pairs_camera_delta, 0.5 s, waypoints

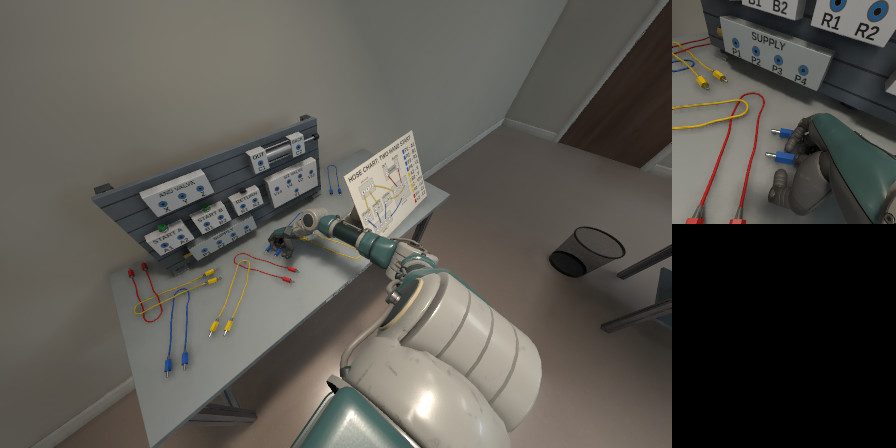R -207 111 818, -26 87 43, -81 -44 40, 14, tips 17 27 106, 18 68 107, 6 44 74, -10 40 66, -21 39 60. Base. Head -50 48. Camera 1446, 0 -67 -74

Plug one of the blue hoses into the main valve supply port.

position x=+7 y=+10 z=+4 grip=+1 thumb thumb_x=+0 thumb_y=+0 thumb_z=+0 index index_x=+0 index_y=-1 index_z=+0 middle middle_x=+0 middle_y=+0 middle_z=+0 ring ring_x=+0 ring_y=+0 ring_z=+0 little little_x=+0 little_y=+0 little_z=+0 | base forward=+0 left=+0 turn_left=+0.0 | head pan=+0.2 tilt=+0.0
